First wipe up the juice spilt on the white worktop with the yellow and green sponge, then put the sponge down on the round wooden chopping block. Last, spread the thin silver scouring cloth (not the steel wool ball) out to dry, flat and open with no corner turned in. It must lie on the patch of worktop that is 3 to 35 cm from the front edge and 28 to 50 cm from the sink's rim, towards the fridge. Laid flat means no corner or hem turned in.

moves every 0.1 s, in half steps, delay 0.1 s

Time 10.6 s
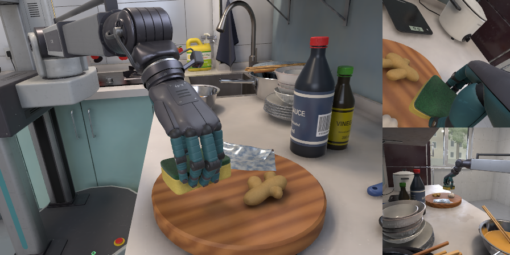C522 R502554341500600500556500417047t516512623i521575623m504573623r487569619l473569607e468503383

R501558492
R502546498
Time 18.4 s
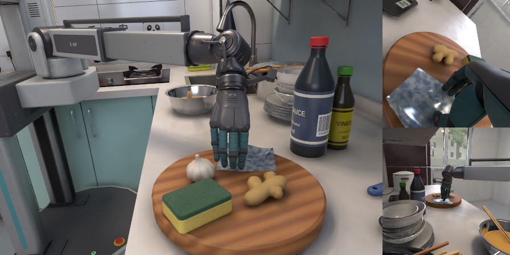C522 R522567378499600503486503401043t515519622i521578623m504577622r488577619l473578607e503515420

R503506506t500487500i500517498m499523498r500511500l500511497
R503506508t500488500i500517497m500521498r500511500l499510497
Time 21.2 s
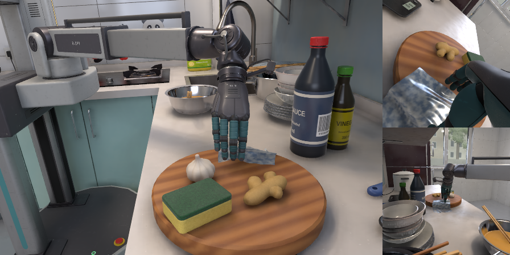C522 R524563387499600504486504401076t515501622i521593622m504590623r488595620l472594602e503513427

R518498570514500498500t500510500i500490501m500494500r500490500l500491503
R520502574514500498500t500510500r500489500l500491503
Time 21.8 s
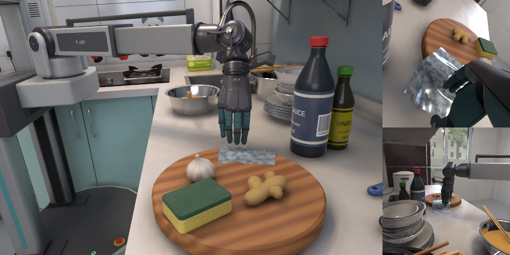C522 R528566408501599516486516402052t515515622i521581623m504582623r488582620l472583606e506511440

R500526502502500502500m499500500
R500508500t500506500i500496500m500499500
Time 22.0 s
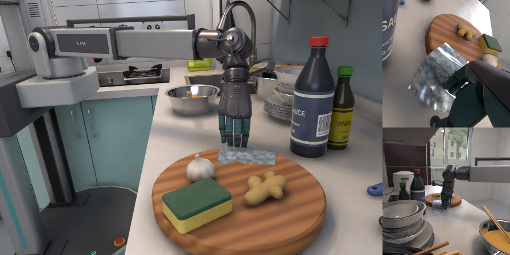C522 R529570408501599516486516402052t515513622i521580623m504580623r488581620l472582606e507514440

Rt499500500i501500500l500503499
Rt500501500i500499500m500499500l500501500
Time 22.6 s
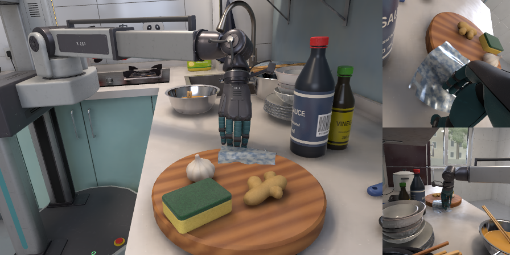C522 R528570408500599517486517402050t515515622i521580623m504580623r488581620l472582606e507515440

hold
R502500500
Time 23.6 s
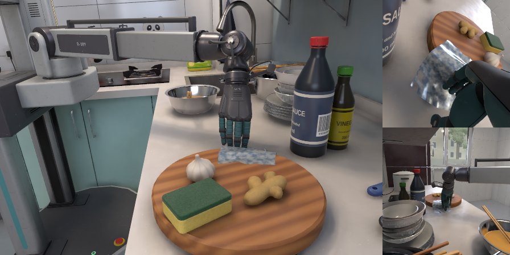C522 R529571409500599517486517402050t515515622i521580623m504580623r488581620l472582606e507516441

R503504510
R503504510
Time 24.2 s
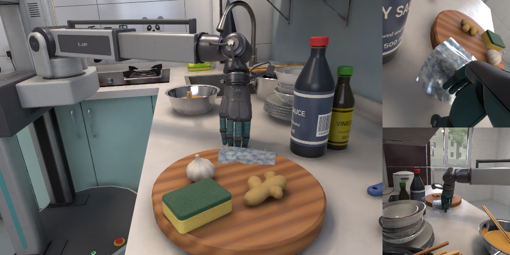C522 R530572412501599516486516402050t515515622i521580623m504580623r488581620l472582606e507517444

R500508502
R500508500
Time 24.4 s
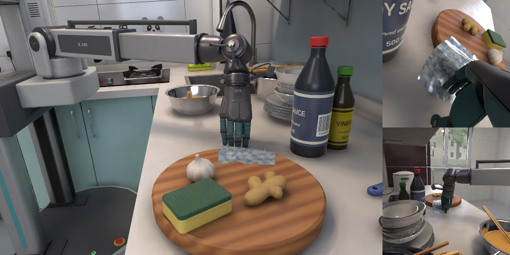C522 R530573413501599516486516402050t515515622i521580623m504580623r488581620l472582606e507518445

R500508500
R502508500
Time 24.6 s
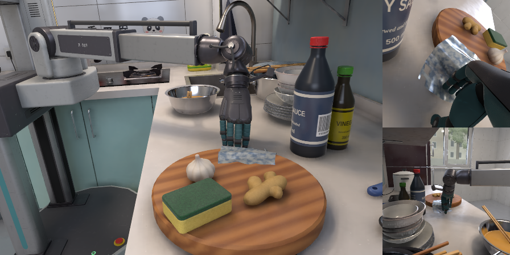C522 R530574413501599516486516402050t515515622i521580623m504580623r488581620l472582606e507518445

R502508500
R500500502
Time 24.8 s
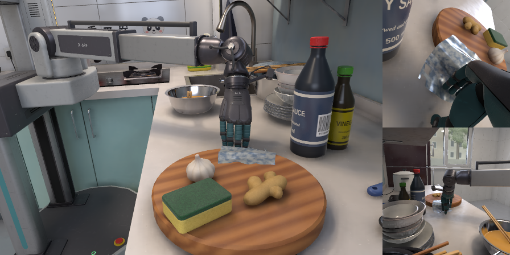C522 R530574413501599516486516402049t515515622i521579623m504579622r488581620l472582606e507519445

Rm500502501
R502500500
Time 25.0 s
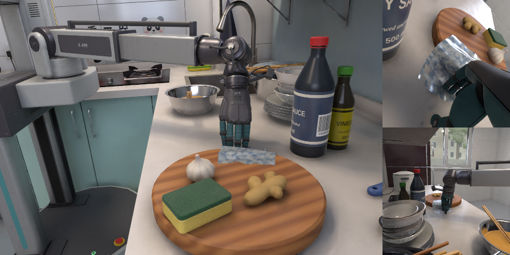C522 R530574413501599516486516402049t515515622i521580623m504579623r488581620l472582606e507519445

R502500500m500501500
Rm500501500
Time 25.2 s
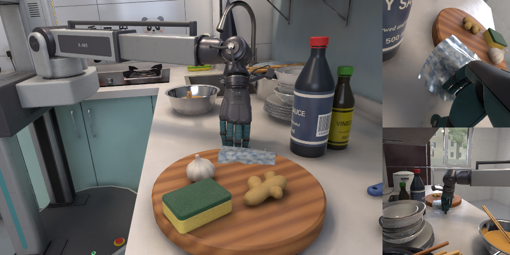C522 R530574413501599516486516402050t515515622i521580623m504580623r488581620l472582606e507519445

hold
hold
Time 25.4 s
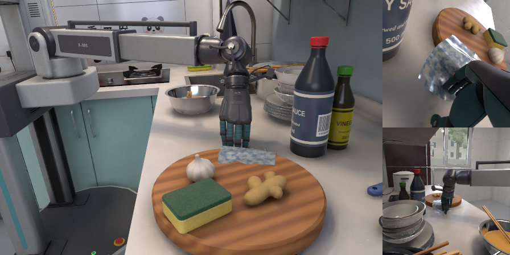C522 R530574413501599516486516402050t515515622i521580623m504580623r488581620l472582606e507519445

R502504500
R500508504
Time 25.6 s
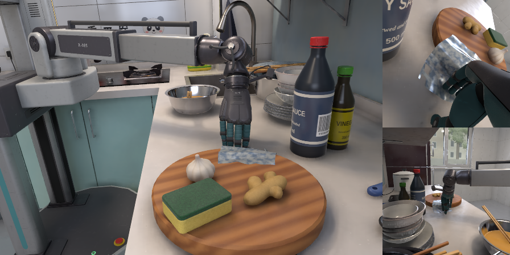C522 R530574413501599516486516402050t515515622i521580623m504580623r488581620l472582606e507519445

R498506518
R496506537500498500500
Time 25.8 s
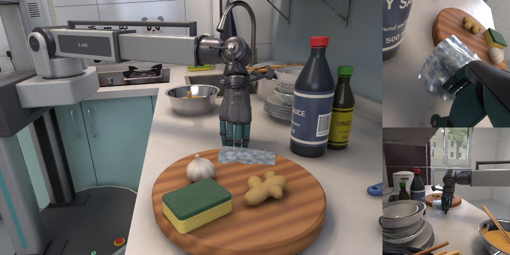C522 R530574413501599516486516402050t515515622i521580623m504580622r488581620l472582606e507519445

R496506555500496500500
R494506571502494500500
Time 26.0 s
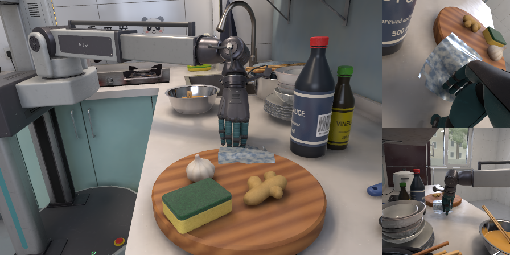C522 R529575418501599515487515402050t515515622i521580623m504580622r488581620l472582606e507519448

R491506580502494502500m501501501
R491506583502494502500
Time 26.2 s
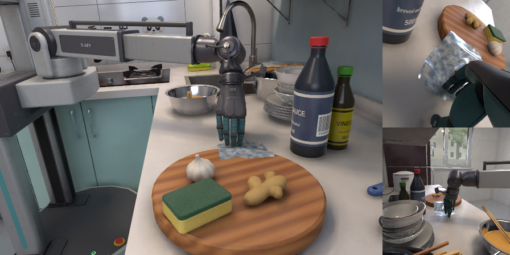C522 R528575426501599515489515402050t515515622i521580623m504580622r488581620l472582606e505519455

R491506583502494500500
R491506585502494500500m500500501
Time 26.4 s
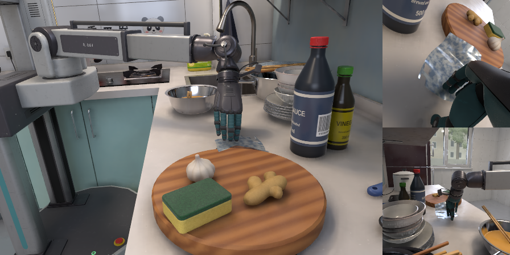C522 R527574435500599514492514401050t515515622i521580623m505581623r488581620l472582606e503519463

R489506586504494500500
R489506584504494502500
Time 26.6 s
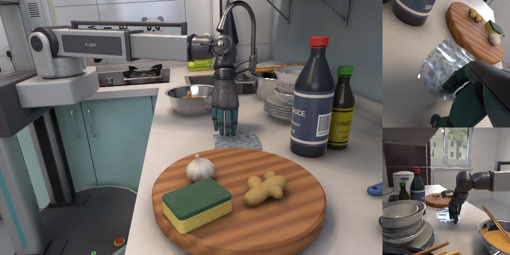C522 R526574443500599514494514401050t515515622i521580623m505581623r488581620l472582606e501519471

R491508580502494502500m499500501
R494508571502496500500
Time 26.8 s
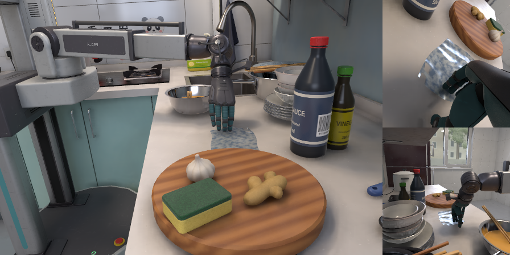C522 R524574452499599514496514401050t515515622i521580623m505581623r488581620l472582606e499519478

R494506555504496500500m499500501
R496508539
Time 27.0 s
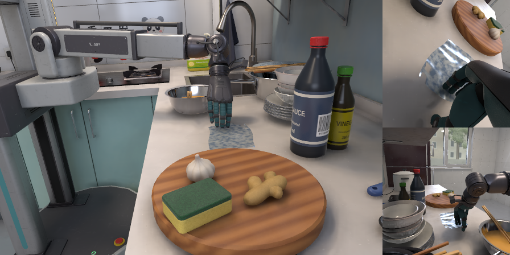C522 R523574459499599514497514401050t515515622i521580623m504581623r488581620l472582606e497519485

R500508520
hold
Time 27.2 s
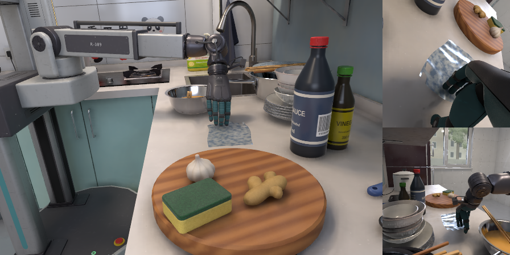C522 R523574462499599514498514401050t515515622i521580623m504580623r488581620l472582606e496519489

Rm500499500
R500508502
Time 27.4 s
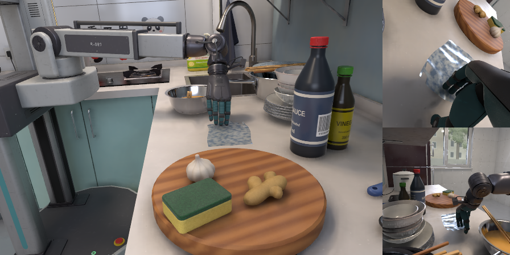C522 R523574463499599514498514401050t515515622i521580623m503580623r488581620l472582606e496519489

R500502502m501499500
R500482502
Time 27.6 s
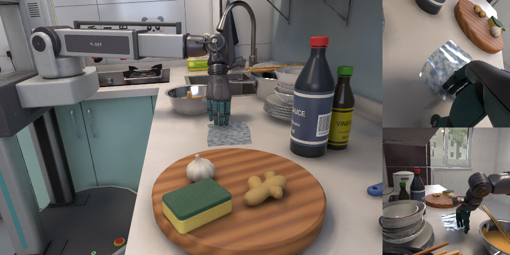C522 R523574463499599515498515401050t515515622i521580623m503580623r488581620l472582606e496519489

R500460498t500497500i500502500m501503500r500502500l500503500
R499442490t500494500i500506500m500507500r500506500l500506499
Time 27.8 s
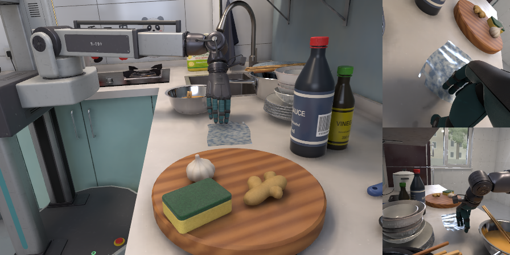C522 R523572463499599515498515401050t515515622i521580623m504580623r488581620l472582606e496518489

R496432480t500491500i500509500m500510500r500509500l500508498
R493424473t500489500i500511499m500511500r500511500l500509497
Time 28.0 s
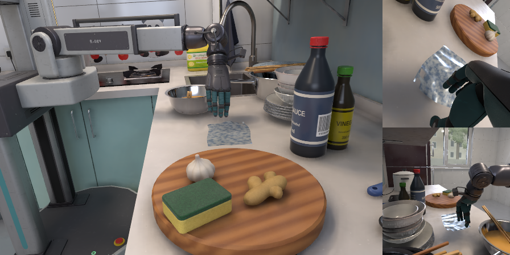C522 R523565461499599516498516401057t515511622i521584623m504584623r488584620l472586605e496512488

R488426465498496500500t500490500i500509499m500510500r500509500l500508497
R481438458496484498500i500506499r500506500
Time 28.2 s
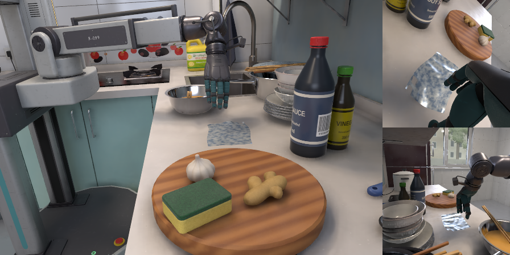C522 R522556458499599516499516401071t515505622i521590623m504591623r488591620l472591604e495505486

R473452455494474499500
R468460451490468497500
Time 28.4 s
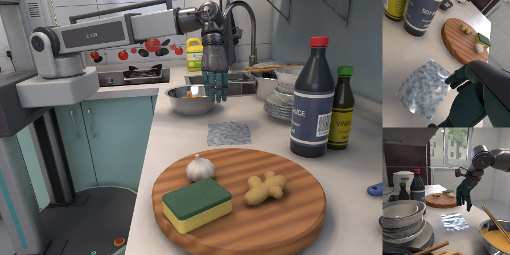C522 R519550453499599514506514401079t515501622i521594622m504595623r488595620l472594602e492499482

R466466449490466497500
R466466449490466497500
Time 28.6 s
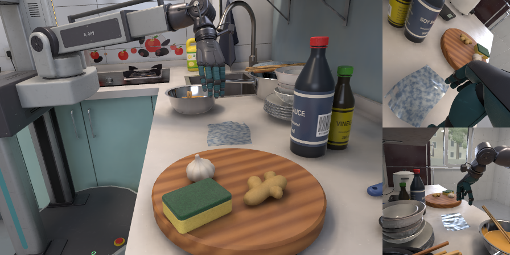C522 R515545447498600510519510402080t515500622i521595622m504595623r488595620l472595602e486496479

R466466449490466497500
R464466450490466497500
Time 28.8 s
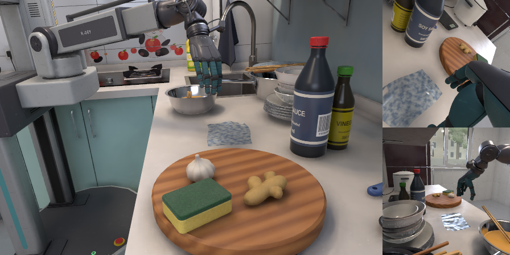C522 R512542442498600506532506405080t515500622i521595622m504595623r488595620l472595602e479494475

R469470457492470497500
R483484476494484499500
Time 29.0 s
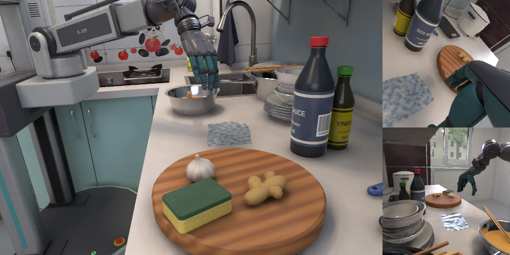C522 R508538436499600502544503410080t515500622i521595622m504595623r488595620l472595602e472492471

R497496492498496498500
R502502500500500500500
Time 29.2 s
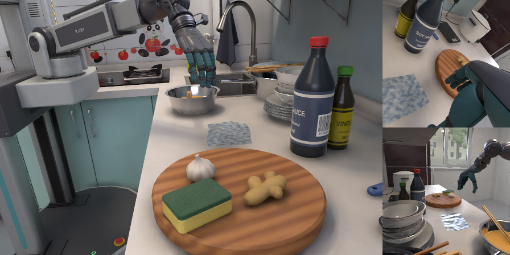C522 R506536434499600501548501412080t515500622i521595622m504595623r488595620l472595602e468490468

hold
hold
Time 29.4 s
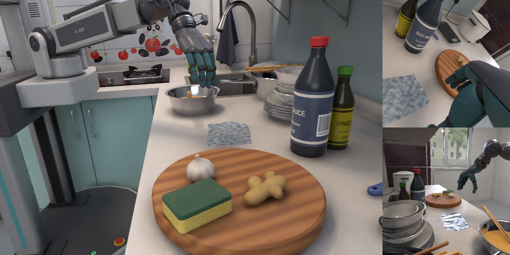C522 R506537434499600501548501412080t515500622i521595622m504595623r488595620l472595602e468491468

hold
hold
